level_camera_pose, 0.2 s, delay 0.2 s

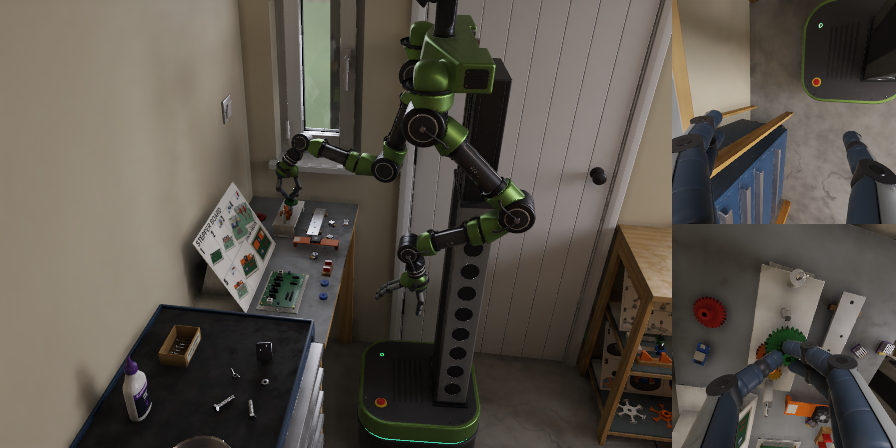R -182 1161 2126, 5 100 -1, 98 -5 17, 1, tips 0 -9 145, 12 7 145, -12 11 146. L 217 1270 1578, -37 92 14, 91 39 -16, 126, tips 0 75 145, 12 -74 147, -12 -74 147. Base. Camera 2083, 0 52 85, 100 0 0
R455790782505600499598495517001t500500500i500500500m500500500 L554817644463592514591539484126t500500500i500500500m500500500 B500500500

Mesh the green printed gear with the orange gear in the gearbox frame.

R455793781505600499598495517000t500507497i500499500m500488495
